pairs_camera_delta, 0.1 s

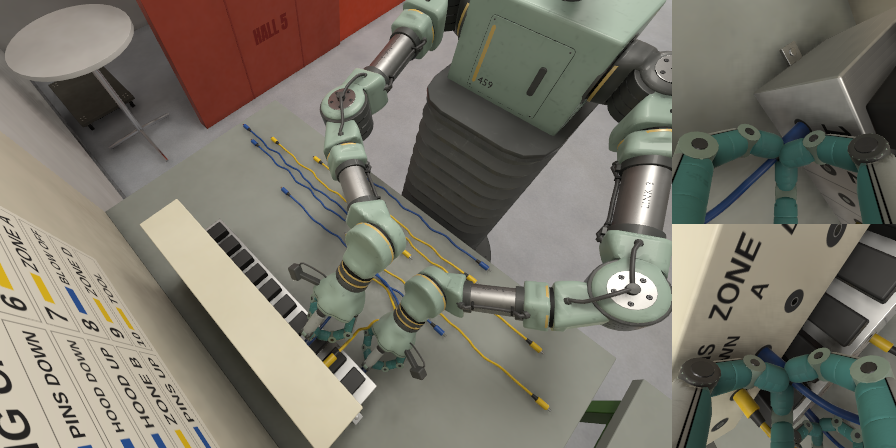R -40 210 626, -43 77 47, 57 -17 80, 1, tips 0 -5 129, 10 4 134, -10 4 134. L 75 308 721, -43 77 47, -57 18 -80, 1, tips 0 5 129, 10 -4 134, -10 -4 135. Base. Camera 839, -3 -48 -88

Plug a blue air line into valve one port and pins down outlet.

R: position x=+4 y=-6 z=+2 rotation rx=+0.1 ry=+0.0 rz=+0.1 grip=-1 thumb thumb_x=+0 thumb_y=-6 thumb_z=+2 index index_x=-3 index_y=+0 index_z=-5 middle middle_x=+3 middle_y=+0 middle_z=-5 | L: position x=+4 y=-5 z=+0 rotation rx=+0.0 ry=+0.1 rz=-0.1 grip=-1 thumb thumb_x=+0 thumb_y=+6 thumb_z=+2 index index_x=-3 index_y=+0 index_z=-5 middle middle_x=+3 middle_y=+0 middle_z=-5
